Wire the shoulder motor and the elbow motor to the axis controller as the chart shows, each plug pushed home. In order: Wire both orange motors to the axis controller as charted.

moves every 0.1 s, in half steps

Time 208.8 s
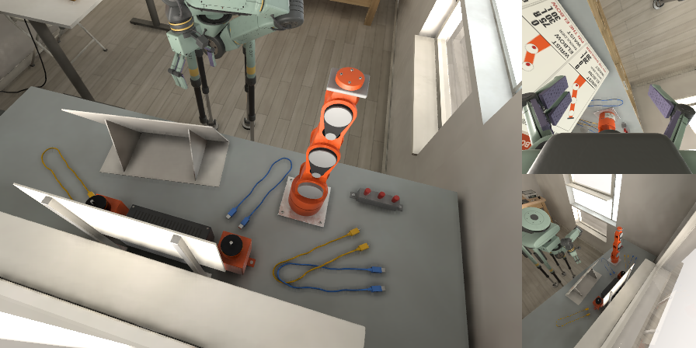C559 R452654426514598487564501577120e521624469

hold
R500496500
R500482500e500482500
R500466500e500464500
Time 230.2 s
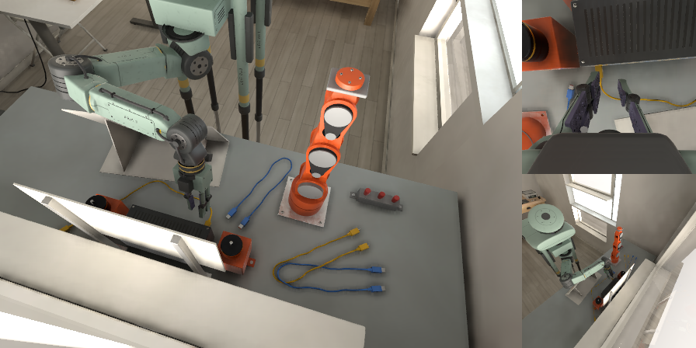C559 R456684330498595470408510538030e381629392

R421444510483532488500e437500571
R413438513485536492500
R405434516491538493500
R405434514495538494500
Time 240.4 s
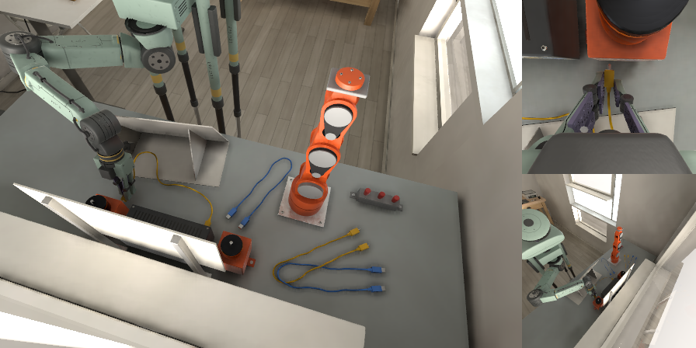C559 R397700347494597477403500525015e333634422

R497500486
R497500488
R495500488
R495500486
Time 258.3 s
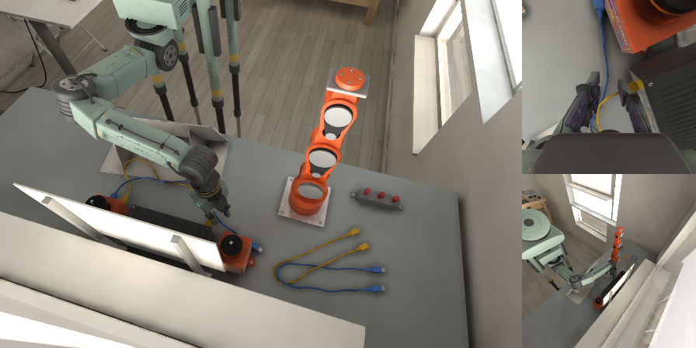C559 R472698327508599493435500424030e387632376

R512516495
R504506498
hold
hold
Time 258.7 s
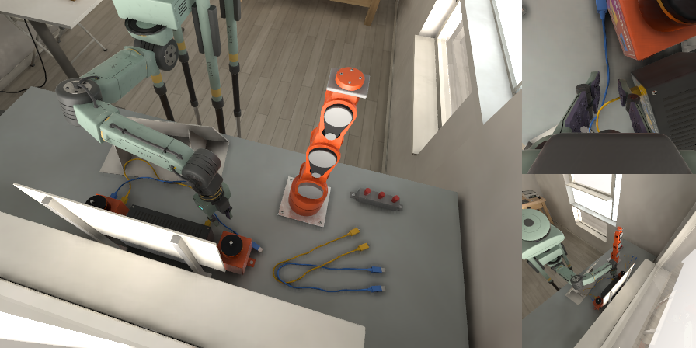C559 R472699327508599493436500424030e388634375

hold
hold
Re504488502
Re509472505
Re511460509
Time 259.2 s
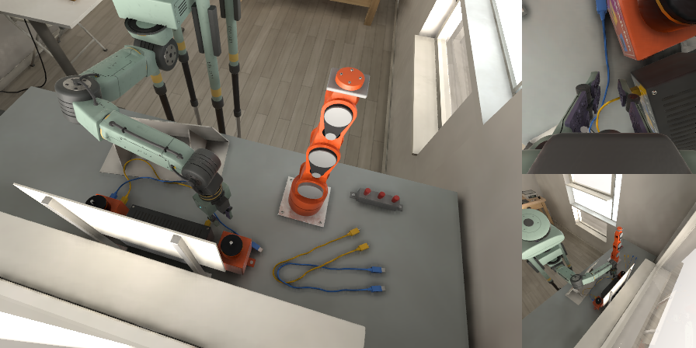C559 R472699327508599493436500424030e389631376

hold
hold
hold
hold
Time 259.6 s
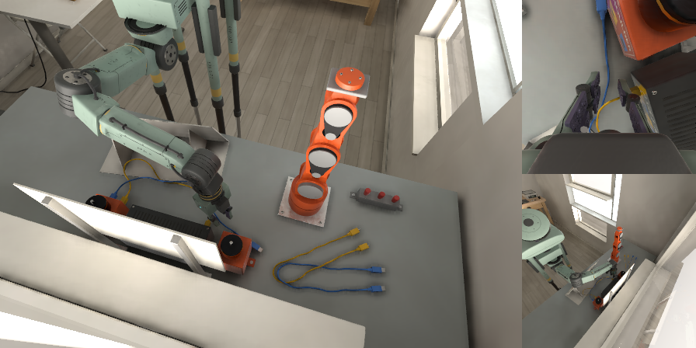C559 R472699327508599493436500424030e390628377

R500516498500496500488e504500500
R502530498500490500500e506510495
R502522498e502512496
Re500506498
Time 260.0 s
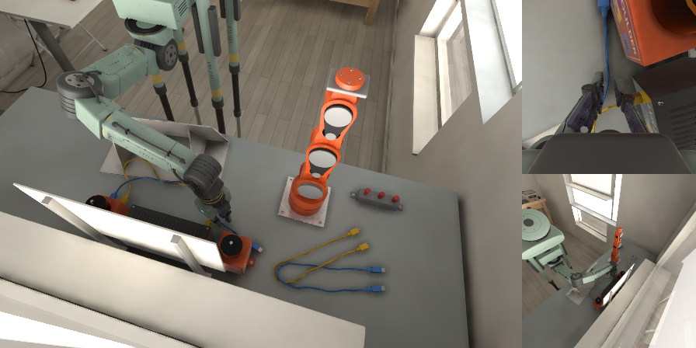C559 R473703327509599494439500421018e390629376

hold
hold
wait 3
Re509478505
hold
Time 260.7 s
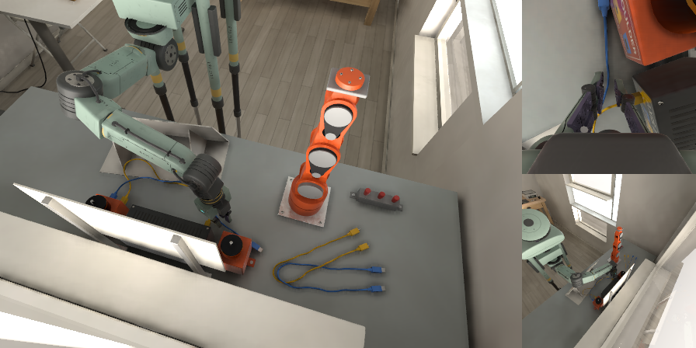C559 R473703327508599494439500421018e391627377

hold
hold
hold
R502518500e499522492
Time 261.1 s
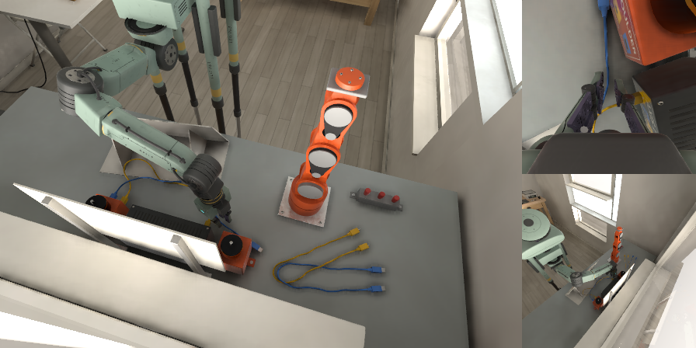C559 R473703327508599494439500421018e391626377

R504536500500498500500e497538488
R504536498e497534490
R502524498
R502510500
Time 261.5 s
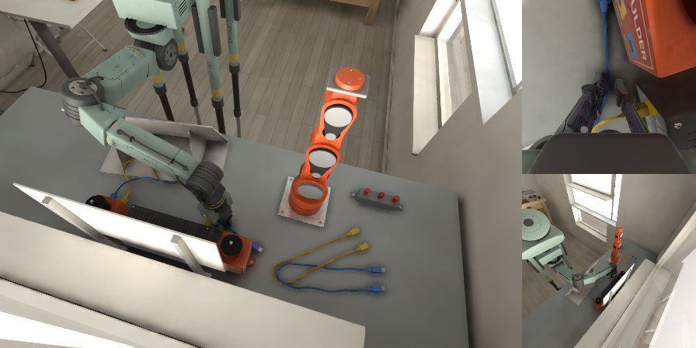C559 R473710326508599494440500420018e391633375

R500504500
R500502500
R500502500500500500482
hold
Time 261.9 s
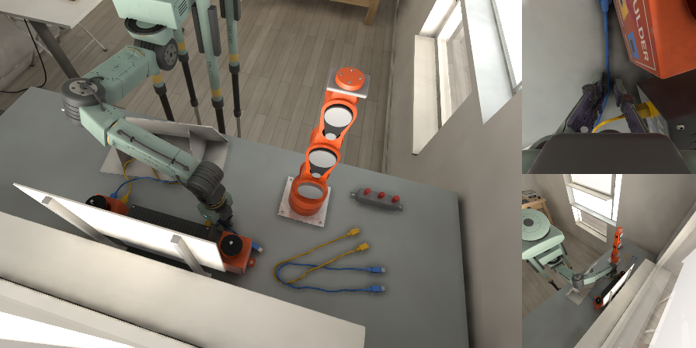C559 R473710326509599494440500420014e391633375

hold
hold
hold
hold
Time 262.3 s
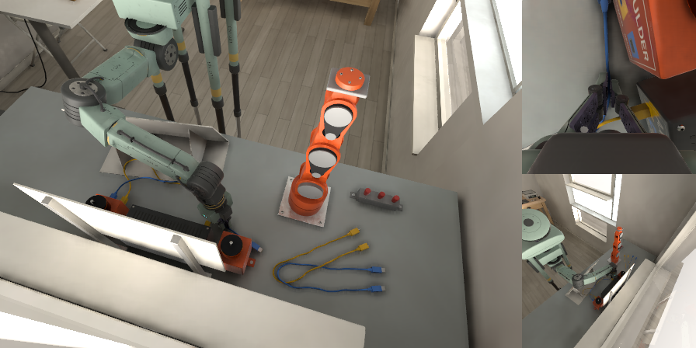C559 R473710326509599494440500420003e391633375

hold
hold
hold
hold
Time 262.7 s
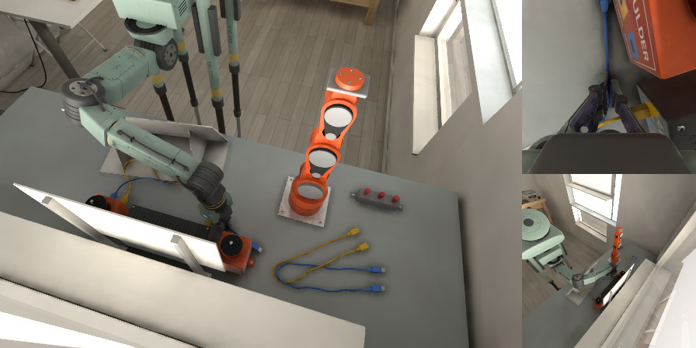C559 R473710326509599494440500420003e391633375

R503484506500498500500
R505472512500492500500
R513478527500484500500
R520492542500476500500e502490502
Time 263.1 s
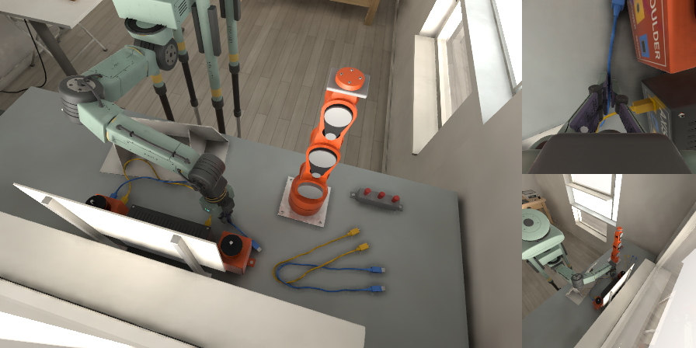C559 R476706331509599494447500415003e390632375

R523498548500472502500
R523500546500472500500
R518510534502480500500
R510518521502488500500
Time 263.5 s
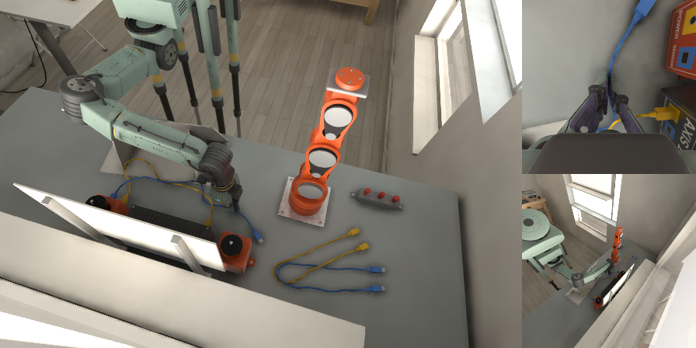C559 R480707339510599496462500407003e391631375

R505516510
hold
hold
hold
R500500498500500500527
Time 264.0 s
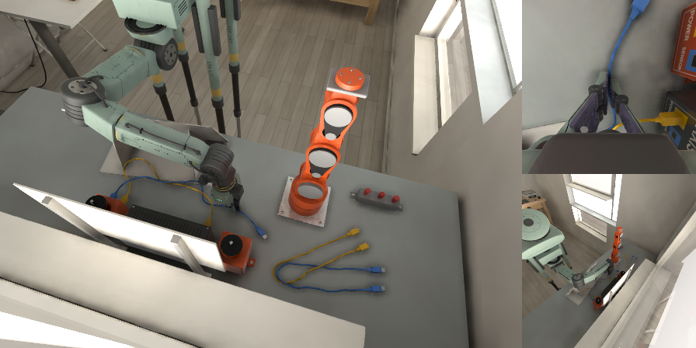C559 R480709340510599497464500407003e391633375

hold
hold
hold
hold
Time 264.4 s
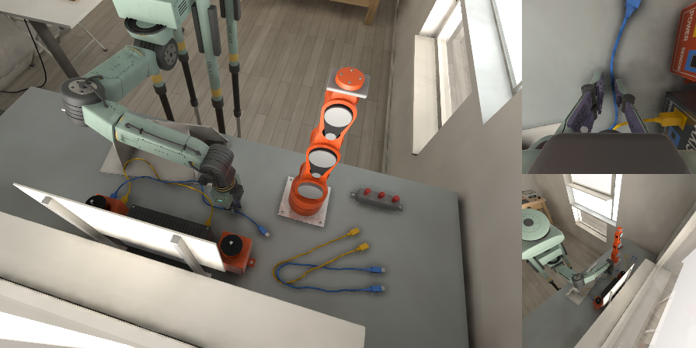C559 R480709340510599497464500407023e391633375

hold
hold
hold
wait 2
R500480500
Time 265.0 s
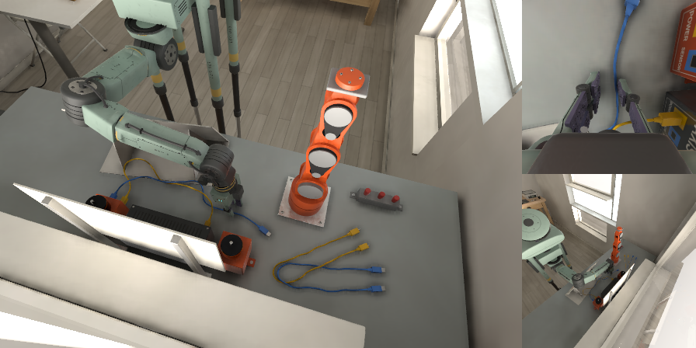C559 R480709340510599497464500407030e391633375

R502462500e501476508
R515454490498508496500
R532456479497516494500
R549464465495524490500
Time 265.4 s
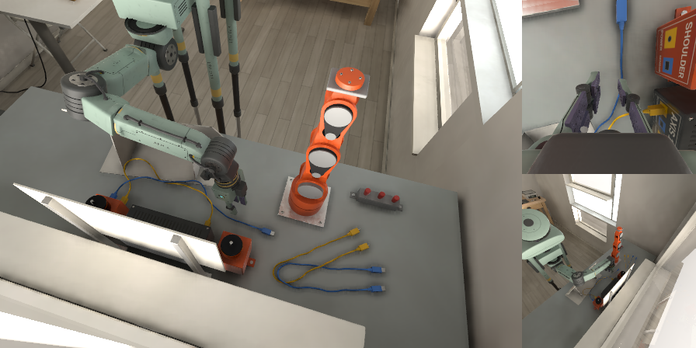C559 R485699336512599494456500410030e394629375

R558476458493528489500e544494493
R562482455493530489500e548496495
R556488460493528491500e546500495
R539504472495518492500e532506495
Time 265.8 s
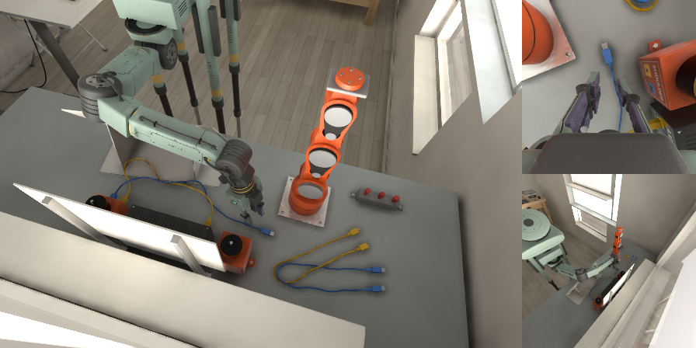C559 R497695327518597486439500421030e404628374

R522518484498508496500
R509518491498504498500
hold
R500500500
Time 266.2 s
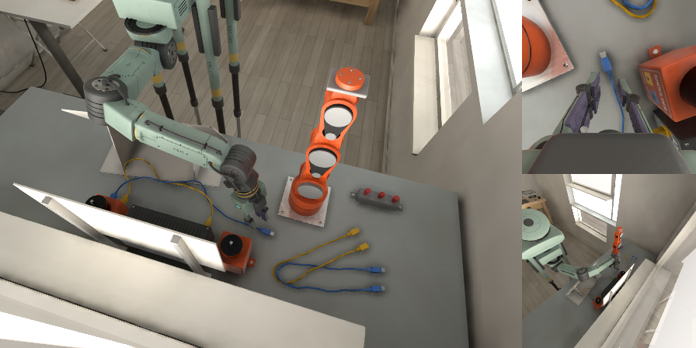C559 R499698326518597485436500423030e406630373

hold
hold
Re503484506
hold
Re504488504
